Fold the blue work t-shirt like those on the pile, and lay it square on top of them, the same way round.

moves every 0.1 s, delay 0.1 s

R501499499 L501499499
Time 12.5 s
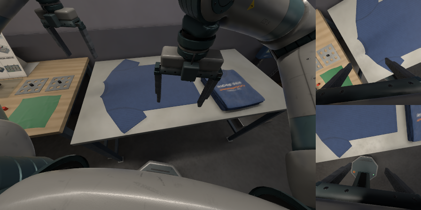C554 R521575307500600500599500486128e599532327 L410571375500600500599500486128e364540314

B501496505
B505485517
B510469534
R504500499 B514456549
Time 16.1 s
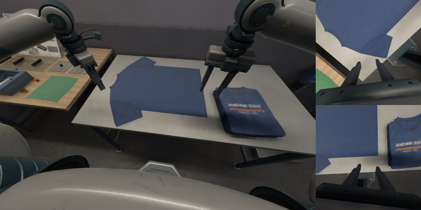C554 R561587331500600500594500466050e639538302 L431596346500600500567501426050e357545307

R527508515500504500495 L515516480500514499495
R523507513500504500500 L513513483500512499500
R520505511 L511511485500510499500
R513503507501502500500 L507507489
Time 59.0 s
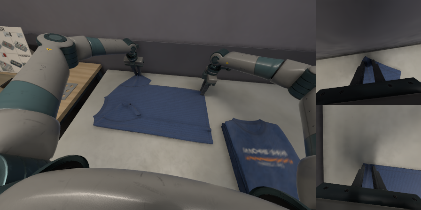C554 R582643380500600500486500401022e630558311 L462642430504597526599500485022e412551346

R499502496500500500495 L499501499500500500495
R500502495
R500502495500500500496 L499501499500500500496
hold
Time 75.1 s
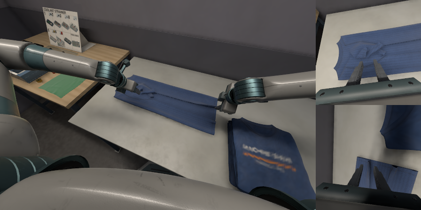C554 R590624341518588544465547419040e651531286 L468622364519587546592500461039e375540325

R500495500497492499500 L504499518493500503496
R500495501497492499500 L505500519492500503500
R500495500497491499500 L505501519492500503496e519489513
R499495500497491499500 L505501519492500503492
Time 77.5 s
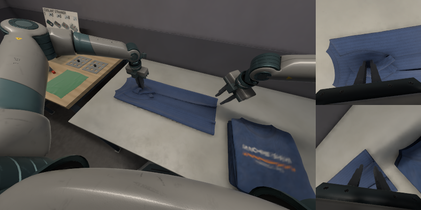C554 R591618346500596527537524410040e655528278 L473636386504599510592500461014e399540341

R502499504497488499500 L492500483
R502499505496488499500 L492500484
R502499505496488499500 L492500484
R503499505496488498500 L492501484
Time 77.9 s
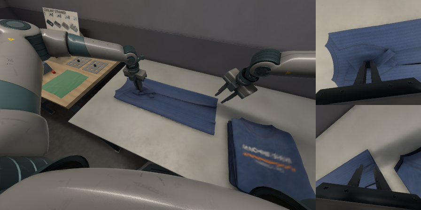C554 R591618348498598522550520416040e654528279 L470637380504599510592500461014e395540339

R503500505496488498500 L492501483
R503500505496488498500 L492501483e492498495
R503500506496488498500e493497510 L492501483
R503500506497488498500 L491501484
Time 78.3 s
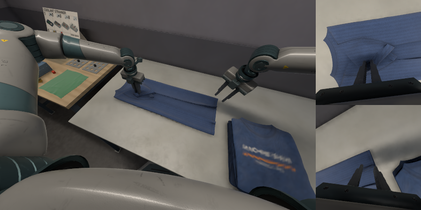C554 R593618350497599517562515423040e653528281 L467637375504599510592500461014e391539337

R503499507497489498500 L492501483
R503500506497489498500 L492502483
R502500506496489499500 L493502484
R503500507497489499500 L493502485
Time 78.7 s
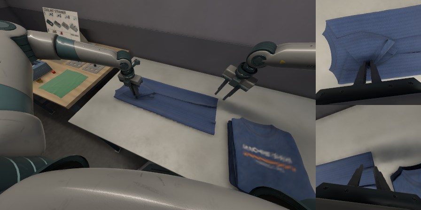C554 R594618352498599512573510432040e651527284 L465638369504599510592500461014e388539335

R503501507497489499500 L494501485
R503501506497490498500 L494500485
R503501506497490498500 L495497486
R503501506497490498500 L495493488
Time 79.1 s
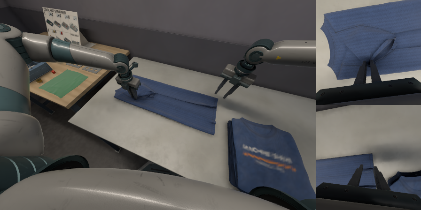C554 R595619355498600508581507441040e649528287 L463638365504599510592500461014e385539333

R504501507497490499500 L496489490499500500500
R503502506497491499500 L497487491
R503502506497491499500 L499486492
R503502506497492499500 L499486492499500501500
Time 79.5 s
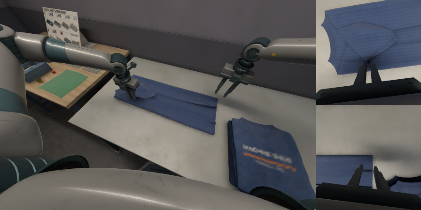C554 R596620357498600504587503451040e647529290 L462635361504599509592500461014e383537331

R503501506497492499500 L499487492
R503501506498492499500 L499488493
R502500504e493499508 L499491494
Le501496500
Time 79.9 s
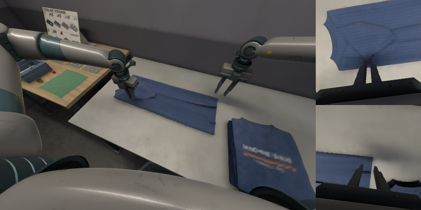C554 R597621360499600500592501460040e645529293 L461631359503600509592500461014e382535330

hold
R500499499
hold
L502499499500500500504
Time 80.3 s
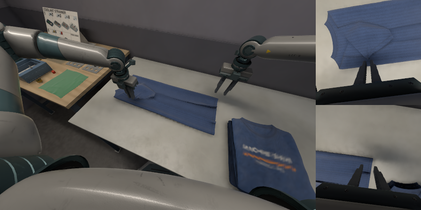C554 R597621360499600500592501461040e645528293 L461630359503600509592500461014e382534330

R500500499 L512497495
R500501499 L523495489
R500502499 L535493484499500500500
R500502499 L541491480e536492520
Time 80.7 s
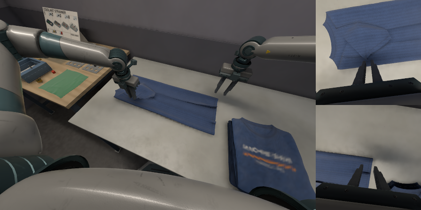C554 R598621360499600500592501461040e645529293 L466629357503600509592500461018e387534333

R500502500 L547490478e543490522
R500502500 L550490476500500500504e548489522
R499503500 L554491475499500500500
R499503499 L556492474
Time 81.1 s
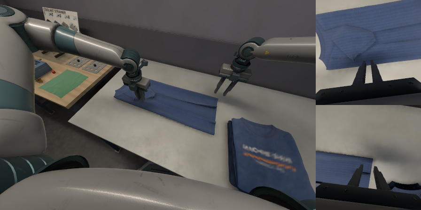C554 R597622360499600500592501461040e645529293 L482626350503600508592501461022e403530341

R499503500 L559492474
R499503500 L560492473e564495517
R499504500 L561493472499500500500e567494514
R499505499500500499504 L561493472499500500503e568495510
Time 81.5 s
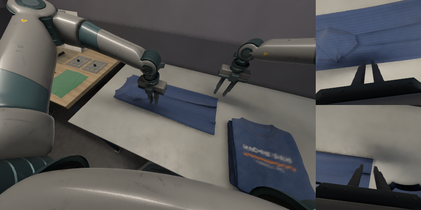C554 R597624360499600500592501461040e644530294 L502624341502600507592501461022e425528347

R499505499 L561495473e567499507
R498505499500500500497 L560496473499500500500e565502503
R498504499500500500500 L557497474e562503500
R498505499 L554497475499501499504e558503497
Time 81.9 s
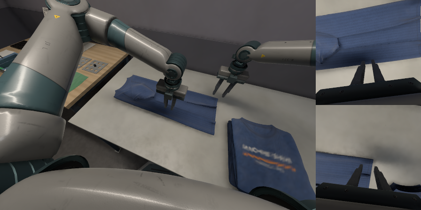C554 R597626360500600500592500461042e644531294 L523622332501600506592501461025e448527349

R498504500 L552498477499501499500
R498505500 L550500477
R498505500 L548502479499500500500
R498505500 L546502480499500500504
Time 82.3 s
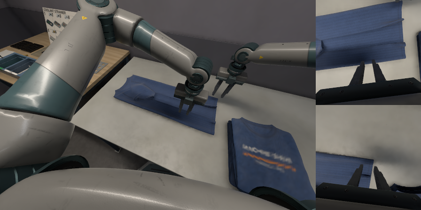C554 R597628361500600500592500461042e643532295 L542622324501600504592501461029e467528347

R498505500 L542503481
R498504500500500500504 L538504481e539508489
R499504500 L534505483499500499500e535507489
R499504500500500500497 L531505485499500499504
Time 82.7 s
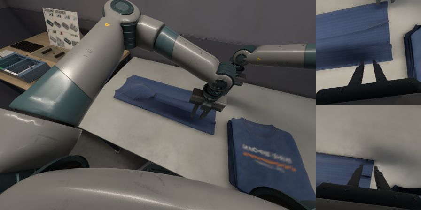C554 R596630361500600500592500461046e643533296 L556623318501600503592501461033e481531343

R499505500 L528506487
R498505500 L524507488499500500500
R498504500 L521508490
R498503500 L518509490499500500504
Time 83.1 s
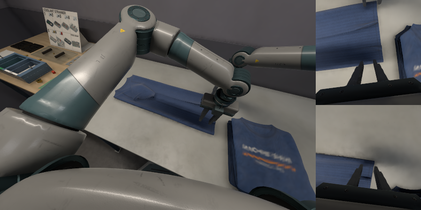C554 R596632361500600500592500461043e642534297 L566626314500600502592500461037e490534339

R499503500 L514510492
R499503500 L512511492
R499503499 L509511494
R499503499 L508511495500500500500
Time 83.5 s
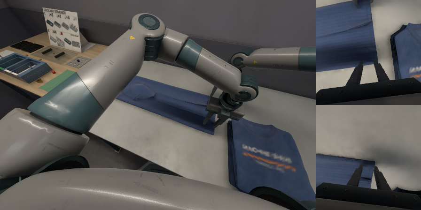C554 R596634362500600500592500461043e642535297 L571630311500600501592500461041e495538337

R499502499 L506510496
R499502499 L504509497499500500503
R499502499 L503508497
R499502499 L502508498
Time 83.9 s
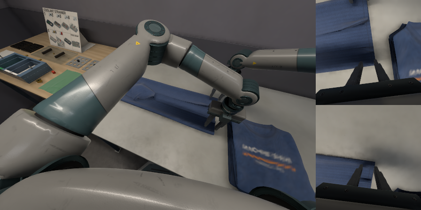C554 R596635362500600500592500461043e642535297 L574634310500600500592500461044e497541337

R499503499 L501507499
R499504499 L500507499
R498507499 L499508500
R498509499 L499510499
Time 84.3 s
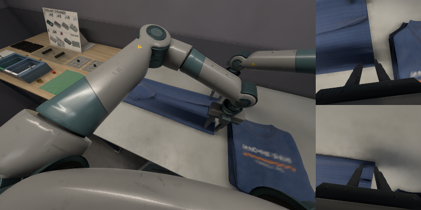C554 R596637361500600500592500461043e642536298 L574637310500600500592500461044e498543336

R498511499 L499511499
R499512500 L499511499
R499510499 L499510499
R500507499 L499508500
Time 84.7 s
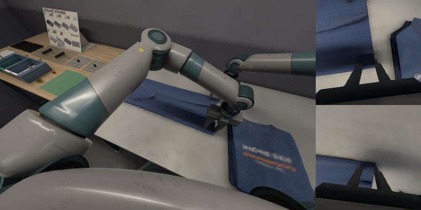C554 R596641361500600500592500461043e642539299 L574641310500600500592500461044e499546336

R499504499
hold
hold
hold
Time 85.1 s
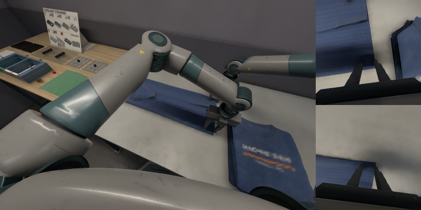C554 R596642362500600500592500461043e642539299 L575641310500600500592500461044e499546337

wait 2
R499503499500500500497 L498503500500500500495
R498503500500500500491 L497504500500500500490
R497503500 L496503501
R496503501500500500496 L495503501500500500496
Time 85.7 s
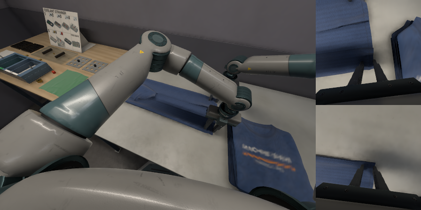C554 R596642362500600500592500461034e641539300 L575642310501600500592499461035e498546337

L495503501e500498500
R496502500500500500495 L495503500501500501495e499498500
L495503501501500501500e501499499
R496502500500500500494e497500503 L496503501500500501495
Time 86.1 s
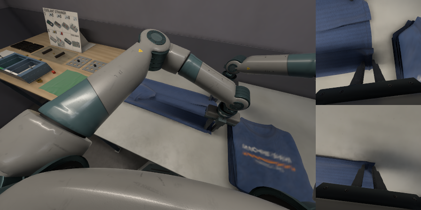C554 R595641363500600500592500461027e641539300 L574641311501600500592499461026e498545337

R496502500 L495503501
R496502500500500500495 L495503501500500500495
R496502500 L495503501
R496502499500500500495 L495503501501500500494
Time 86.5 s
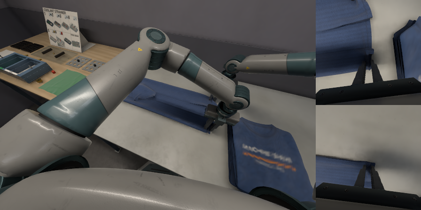C554 R594641363500600501592500460018e640538301 L573641311501600500592499461019e497544338

R496502499
R496502499499499500496 L495503501500500501494
R496501500
R496501500499500501496 L495503501500500501497
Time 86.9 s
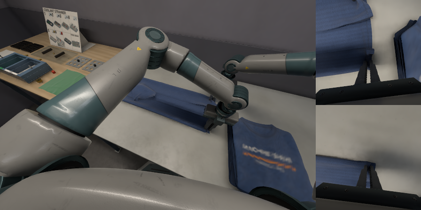C554 R593641363500600500592500461011e639538301 L572641311500600500592500461010e496544338

R496501500 L495502501
R497501500 L495502501501500500495
R496502500 L495502501
R496502500 L495502501500500500500
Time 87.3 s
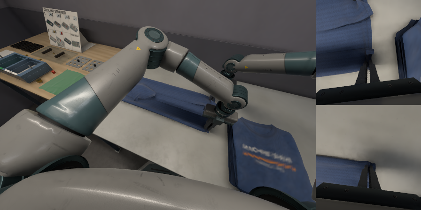C554 R592641363500600500592500461007e639538302 L571641311500600500592500461008e496544338

hold
hold
hold
hold
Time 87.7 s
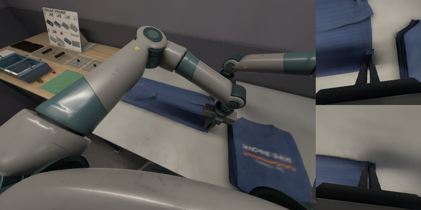C554 R592641364500600500592500461007e639538302 L570641312501600500592499461008e495544339

hold
R496496500 L496496501
R495490501 L494489502
R492483502 L491483503
R490478503 L489479502
R487476503500500499490 L487477503
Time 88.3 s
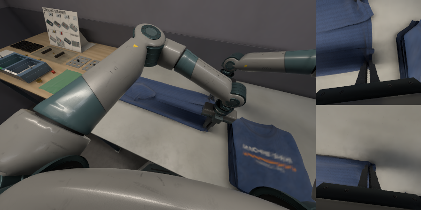C554 R590638364499600500592501461006e638536302 L568637312500600500592500461008e492541339

R485476504 L486476503500500499500
R482475507500500498500 L483475505499500499500
R479473509e482485513 L479475508499500499500
R476472510499500498500e479484515 L476474509499500498500
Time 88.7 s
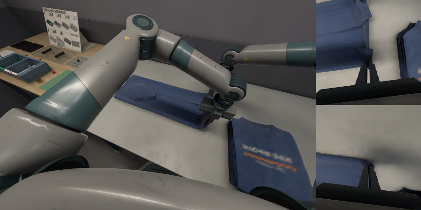C554 R585630366501600500592499461005e634532305 L564629314501600500592499461008e485535342

R475471510499500498500e477484516 L474473510499500498500
R473470510499500498500 L473471510499500498500
R473470510499500498500 L473470510499500498500
R472469510499500498500 L471469510499500498500e463481507
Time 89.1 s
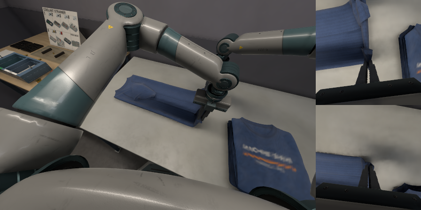C554 R577620369503600499592497461005e627526309 L555620318504600499592496461007e474529345

R471468511499500498500 L470468510499500498500
R469468511500500497500 L470467510499500498500
R469468511500500497500 L470467511499500498500
R469468511500500497500 L470468512499500498500
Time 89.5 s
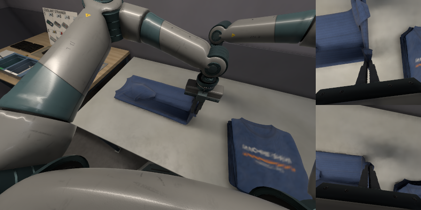C554 R567610373506600498592494461005e617521314 L546610321506600498592493461007e460523346

R469469512499500498500 L469468512498500498500
R468471512499500497500 L467471513498500498500
R466473512499500497500 L466473513498500497500
R466475512499500496500e457490515 L465475513499500497500
